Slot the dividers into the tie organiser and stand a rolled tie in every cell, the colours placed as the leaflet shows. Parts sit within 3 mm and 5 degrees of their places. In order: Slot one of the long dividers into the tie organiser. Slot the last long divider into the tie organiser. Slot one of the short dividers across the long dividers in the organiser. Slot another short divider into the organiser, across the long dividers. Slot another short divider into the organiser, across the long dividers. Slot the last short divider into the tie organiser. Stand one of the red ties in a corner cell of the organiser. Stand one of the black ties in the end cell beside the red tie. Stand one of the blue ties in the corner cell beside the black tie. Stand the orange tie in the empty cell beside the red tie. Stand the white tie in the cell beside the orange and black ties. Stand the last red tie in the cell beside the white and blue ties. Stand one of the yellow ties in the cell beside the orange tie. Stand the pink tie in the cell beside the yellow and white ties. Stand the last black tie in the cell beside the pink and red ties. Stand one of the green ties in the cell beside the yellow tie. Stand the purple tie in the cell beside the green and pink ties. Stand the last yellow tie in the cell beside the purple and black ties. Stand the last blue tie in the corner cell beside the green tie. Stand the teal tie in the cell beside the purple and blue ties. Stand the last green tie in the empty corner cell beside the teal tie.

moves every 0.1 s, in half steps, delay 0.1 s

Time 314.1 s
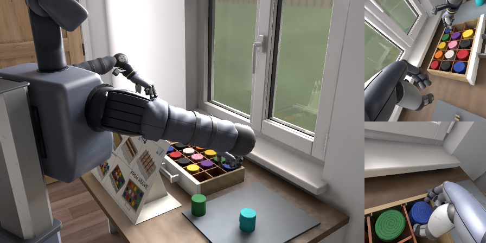C522 R543672551507597525597498477036t515512624i515581625m506544567r490542559l478540554e536605471 L455628622509600498403509522016t515469625i524438625m507437625r490460566l479461560e364589587

Ri500502500r500499501
R500498500
R500488500i500502500
R501474498
R501462498m500500502r500500502l500500502
R498456495i500499500m500500504l501499503
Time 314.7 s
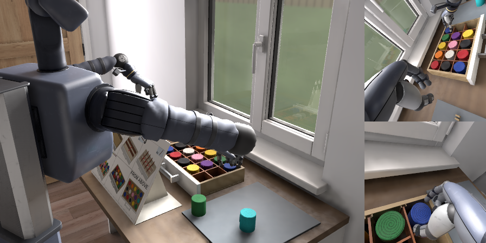C522 R543669551508597524597498477037t515511624i515583625m506544567r490541560l478540554e536604470 L455628622509600498403509522016t515469625i524438625m507437625r490460566l479461560e364589587

R500452468t500501500m500500505e518472469
R506454439500496500500m500500504r500500502l501499503e525466438
R508470429500486500500m500500503r500500502l500500502e523470419
R505492429500474500500r500500502l500500502e518474411
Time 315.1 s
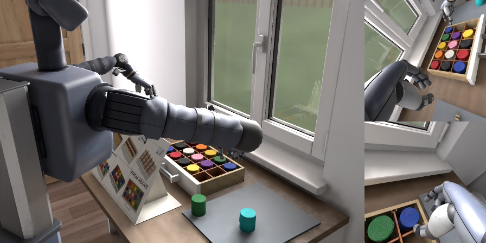C522 R543659544508597525598498478037t515511625i515582625m506544572r490541562l479539557e540598463 L455629623509600498403509522016t515469625i524438625m507437625r490460566l479461560e364589587

R506500432500470500500r500500502
R504500436500470500500
R502500435499472502500
R503498433499472502500r500499501
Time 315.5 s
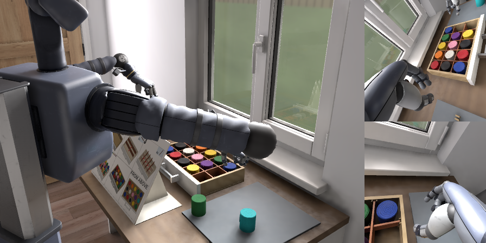C522 R544658529502597526600498499036t515512624i515582625m506544574r490541565l479539559e543593443 L455628622509600498403509522016t515469625i524438625m507437625r490460566l479461560e364589587

R505498434500470500500
R505498434500470500500
R505500434500470500500
R505500434502470501500
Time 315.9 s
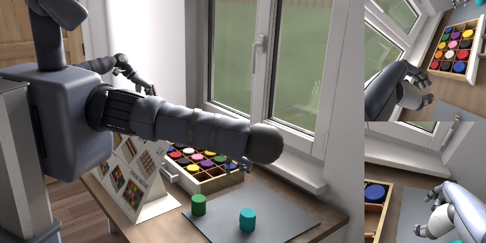C522 R545658515496597525598498521036t515512624i515582625m506544574r490540566l479539559e540585423 L455628622509600498403509522016t515469625i524438625m507437625r490460566l479461560e364589587

R507500435502472501500
R508498436500472500500
R508500433499470502500
R506500432500470500500
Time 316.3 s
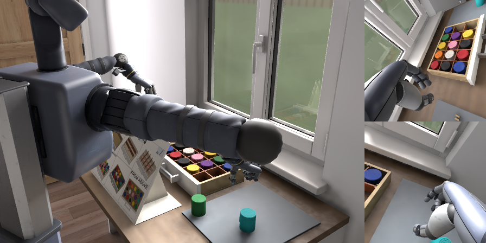C522 R546657500491597524590498543036t515512624i515582625m506544574r490540566l479539559e533575406 L455628622509600498403509522016t515469625i524438625m507437625r490460566l479461560e364589587

R506500432500472500500
R506502432500472500500
R505508429502476501500
R504518431501484503500
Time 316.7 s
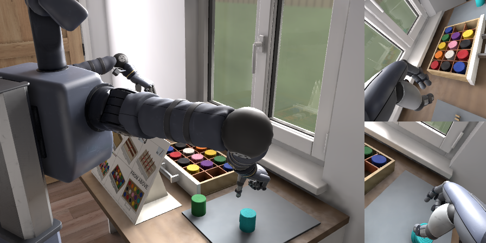C522 R547658485486597521579498562036t515512624i515582625m506544574r490540566l479539559e525565395 L455628622509600498403509522016t515469625i524438625m507437625r490460566l479461560e364589587

R503532458499492502500
R502540488
R502528501
hold
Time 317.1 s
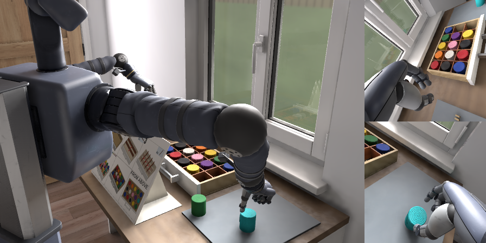C522 R548664475484597520574499568036t515512624i515582625m506544574r490540566l479539559e522564392 L455628622509600498403509522016t515469625i524438625m507437625r490460566l479461560e364589587

hold
hold
R497506501t500497500i500503500
R497516501
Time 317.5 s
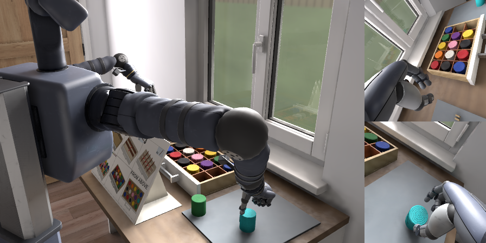C522 R548665475483597520574499568036t515512624i515582625m506544574r490540566l479539559e523565393 L455628622509600498403509522016t515469625i524438625m507437625r490460566l479461560e364589587

R499522502i500503500
R497522501
R498520499
R501514498
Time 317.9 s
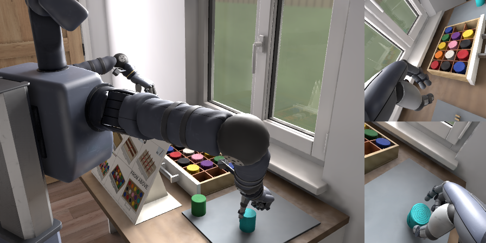C522 R547669476483597520574499568040t515509624i515585625m506544574r490540566l479539559e524568393 L455628622509600498403509522016t515469625i524438625m507437625r490460566l479461560e364589587

R500508500
hold
hold
hold
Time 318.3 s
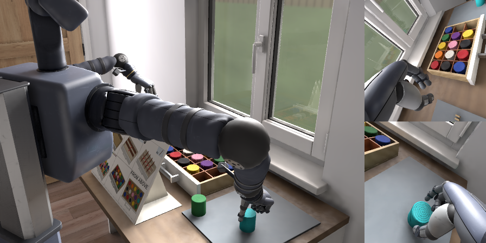C522 R547672476483597520574499568040t515509624i515585625m506544574r490540566l479539559e524570393 L455628622509600498403509522016t515469625i524438625m507437625r490460566l479461560e364589587

Rt500505500i500495500
hold
Ri500495500
Rt501503500i500495500
Rt501503500i500495500
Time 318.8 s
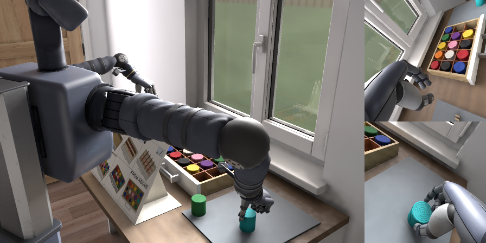C522 R547672476483597520574499568033t515514625i515580625m506544574r490540566l479539559e524570393 L455628622509600498403509522016t515469625i524438625m507437625r490460566l479461560e364589587

Rt500503500i500495500
Rt500501500i500499500
Rt500505499i500495499m500500499r500500499l500500499
Rt501510499i501491499m500500497r500500497l500500497
Rt500511499i501489499
Rt500512498i501488498m500500497r500500497l501501497
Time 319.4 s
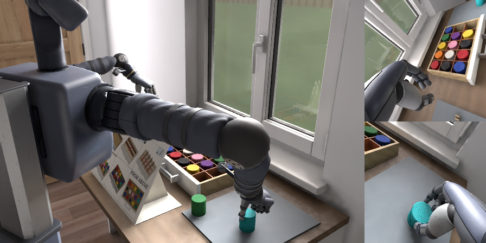C522 R547672476483597520574499568030t515515624i515577625m506544573r490540565l479539558e524570393 L455628622509600498403509522016t515469625i524438625m507437625r490460566l479461560e364589587

Rt500512498i501488498m500500497r500500497l501501498
Rm500500497l501501498
Rm500500497r500500497l500500498
hold
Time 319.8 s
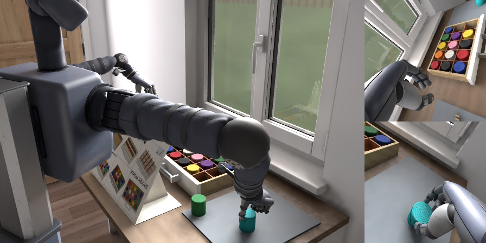C522 R547672476483597520574499568029t515516624i515576625m506544568r490540561l479540554e524570393 L455628622509600498403509522016t515469625i524438625m507437625r490460566l479461560e364589587

R500490500m500500497r500501497l500500498
R498472499
R499448497m500500497r500501498l500501498
R502424497
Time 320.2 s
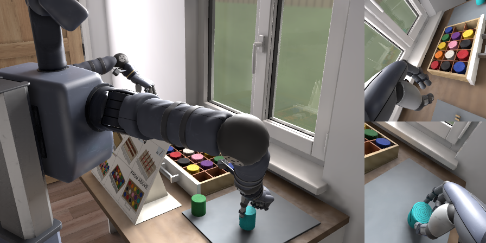C522 R547667475483597520574499567029t515516624i515576625m506544565r490541558l479540552e523568393 L455628622509600498403509522016t515469625i524438625m507437625r490460566l479461560e364589587

R498420512e484444496
R491434541m500501499r500501499l500501499e498466508
R484458565500494500500e519492524
R480482581500486500500
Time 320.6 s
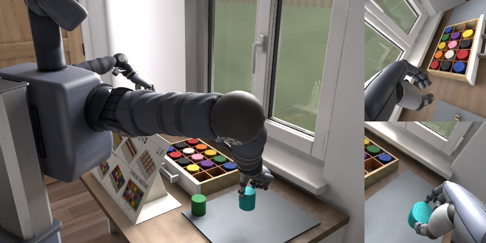C522 R546652481484597520573499568030t515516624i515576625m506544563r490541556l478542551e521557393 L455628622509600498403509522016t515469625i524438625m507437625r490460566l479461560e364589587

R479494587502482501500r500502499
R477498586502480501500
R475498585501480498500
R479498587501482498500
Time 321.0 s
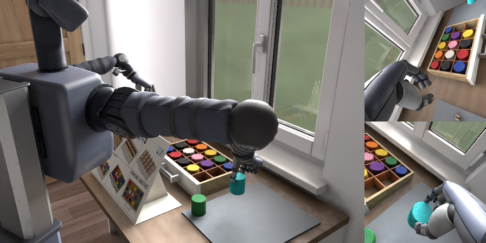C522 R541651500481597517563499578030t515516624i515576625m506545563r490543556l478542550e529564401 L455628622509600498403509522016t515469625i524438625m507437625r490460566l479461560e364589587

R478500589500482500500
R475500587500480500500
R474500584500480500500
R476498583501480498500
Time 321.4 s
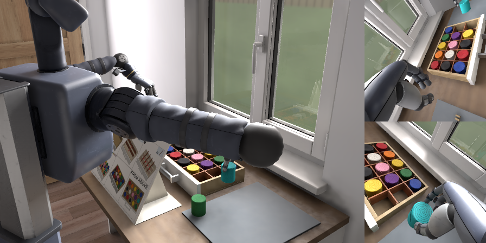C522 R535651519478597514551499586030t515516624i515576625m506545563r490543555l478542550e536580412 L455628622509600498403509522016t515469625i524438625m507437625r490460566l479461560e364589587

R478500584501480498500e517556572
R477500586502482501500
R479502575502486501500
R484510553500492500500
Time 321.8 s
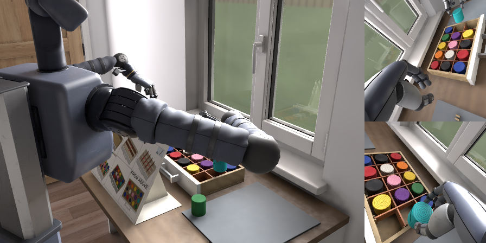C522 R530651537476596511538499593030t515516624i515576625m506545563r490543555l478542550e540593428 L455628622509600498403509522016t515469625i524438625m507437625r490460566l479461560e364589587

R491524532
R496540511
R497550501
R499554497
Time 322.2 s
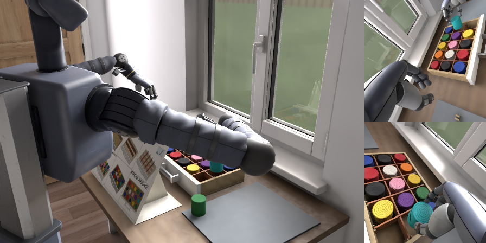C522 R529658543476597510536499593030t515516624i515576625m506545563r490543555l478542550e540600436 L455628622509600498403509522016t515469625i524438625m507437625r490460566l479461560e364589587

R498548499
R500536500
R500524500
hold
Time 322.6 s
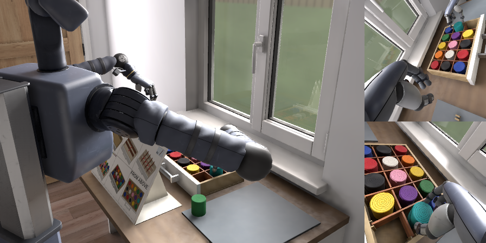C522 R528667543476596511536499593030t515516624i515576625m506545563r490543555l478542550e539604437 L455628622509600498403509522016t515469625i524438625m507437625r490460566l479461560e364589587

hold
hold
R500504500
R500510500
R501514498
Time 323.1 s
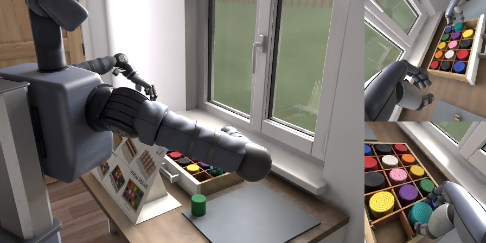C522 R528668543476597511536498593030t515516624i515576625m506545563r490543555l478542550e538605437 L455628622509600498403509522016t515469625i524438625m507437625r490460566l479461560e364589587

R501514498
R501510498t502512498
R500506500
R500504500
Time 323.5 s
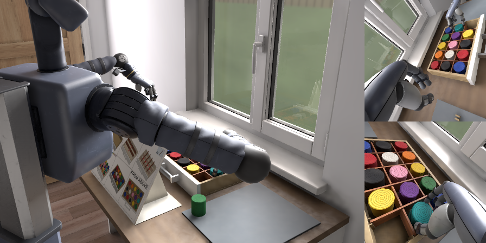C522 R529671543476596511536499593030t515516624i515576625m506545563r490543555l478542550e538606437 L455628622509600498403509522016t515469625i524438625m507437625r490460566l479461560e364589587

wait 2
Rt500509499i501491499
Rt500503500i500497500
Rt500499500i500501500
Rt500498500i500502500
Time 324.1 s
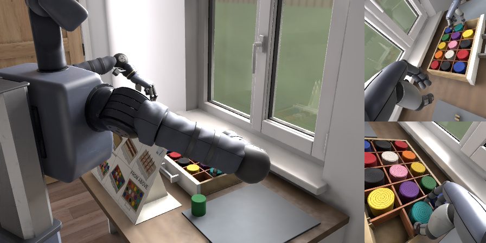C522 R529672543476596511536498593030t516515624i515576625m506545563r490543555l478542550e538606437 L455628622509600498403509522016t515469625i524438625m507437625r490460566l479461560e364589587

Rt500497500i500503500
Rt500496500i500503500
Rt500496500
Rt500495500
Rt500495500
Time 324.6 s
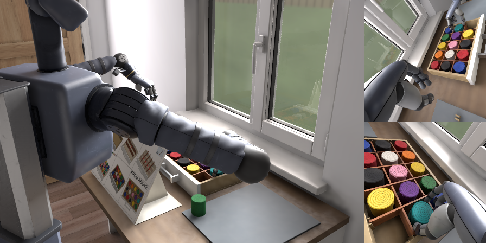C522 R529672543476597511536499593034t516514624i515580625m506545563r490543555l478542550e538606437 L455628622509600498403509522016t515469625i524438625m507437625r490460566l479461560e364589587

Rt500494500
hold
Rt500493500
hold
Rt500492500
Ri500501500
R499498497t500492500
R498490499t499494500
R498478499
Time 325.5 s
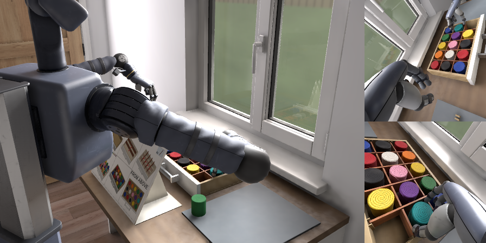C522 R529671543476596511536499593039t517509624i515581625m506545563r490543555l478542550e538606437 L455628622509600498403509522016t515469625i524438625m507437625r490460566l479461560e364589587

R499462502t499502500m500499502r500499502l500499501
R499452497t499505500i500501500m500499506r500498504l500499503
R489448471t499506500m500498507r500496505l501498506
R478450442500496500500t500504500m500499507r500498506l500499504
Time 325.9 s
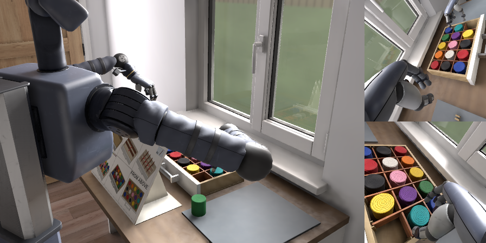C522 R528664543476597511536499593040t515508624i515581625m506544565r490542557l478541552e539603436 L455628622509600498403509522016t515469625i524438625m507437625r490460566l479461560e364589587

R469470421500486500500m500500505r500500504
R463490411500478500500r500501503l500500502
R461502410500474500500m500501502r500500502
R462504412499474502500r500500502
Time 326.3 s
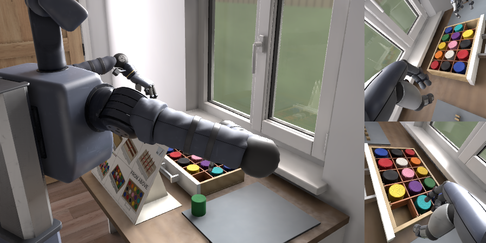C522 R522657527476597509527498596036t515512624i515582625m506543573r490541563l478540556e539592422 L455628622509600498403509522016t515469625i524438625m507437625r490460566l479461560e364589587

R464502413499474502500r500500502l500500502
R465502412500474500500
R466510412500480500500
R468518422499486502500l501499501
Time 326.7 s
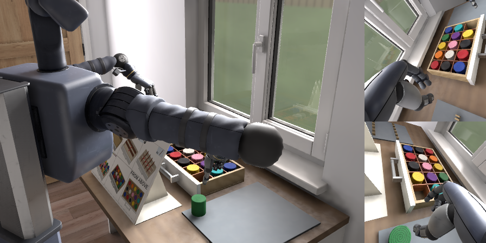C522 R514658507475597504508498600036t515512624i515582625m506544574r490540566l478540559e535578409 L455628622509600498403509522016t515469625i524438625m507437625r490460566l479461560e364589587

R480532454499492502500
R492540486
R497530501
R501510503
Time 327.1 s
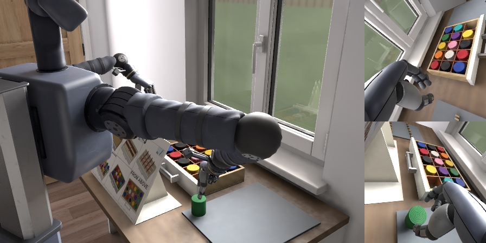C522 R509664496475597502501498600036t515512624i515582625m506544574r490540566l479539560e533573406 L455628622509600498403509522016t515469625i524438625m507437625r490460566l479461560e364589587

hold
hold
hold
hold
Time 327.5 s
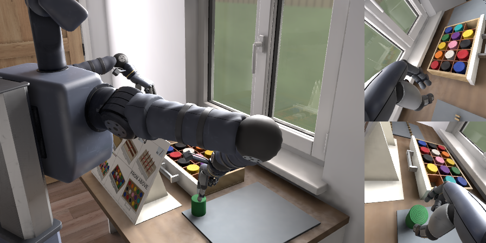C522 R509665496474597502501498600036t515512624i515582625m506544574r490540566l479539560e534574407 L455628622509600498403509522016t515469625i524438625m507437625r490460566l479461560e364589587

R502500501
hold
R500498500
hold
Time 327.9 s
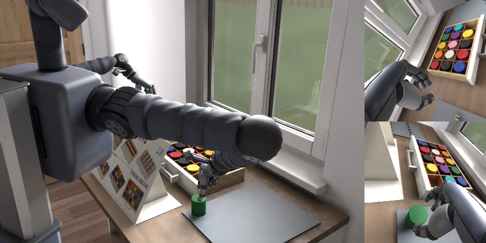C522 R510665497474597502501498600036t515512624i515582625m506544574r490540566l479539560e534574407 L455628622509600498403509522016t515469625i524438625m507437625r490460566l479461560e364589587

hold
R499508502t500497500i500503500
R497516501
R496522500
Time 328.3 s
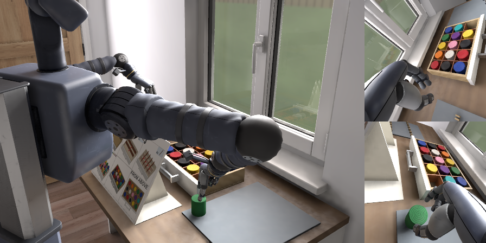C522 R509666497474597502501498600037t515511624i515583625m506544574r490540566l479539560e534575407 L455628622509600498403509522016t515469625i524438625m507437625r490460566l479461560e364589587

R498524499
R498522499
R500516500
hold
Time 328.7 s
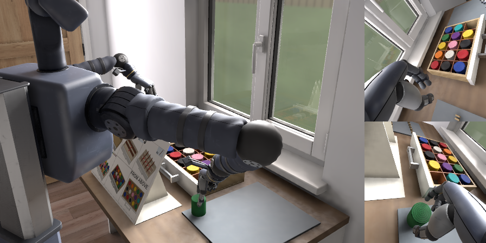C522 R509671497474597502501498600040t515509624i515585625m506544574r490540566l479539560e535578408 L455628622509600498403509522016t515469625i524438625m507437625r490460566l479461560e364589587

hold
R500500500
hold
Rt500505500i500496500
Rt500506500i500495500
Ri500495500
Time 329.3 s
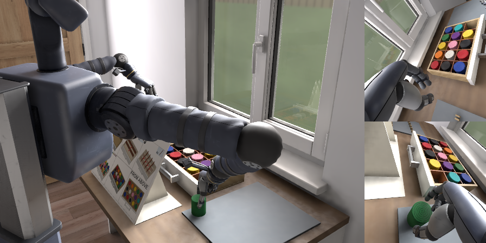C522 R509672497474597502501498600039t515510624i515584625m506544574r490540566l479539560e535579409 L455628622509600498403509522016t515469625i524438625m507437625r490460566l479461560e364589587

Rt500504500i500495500
Rt500503500i500495500
Rt500503500i500495500
Ri501497500
Rt500507499i501493499m500500498r500500498l500500498
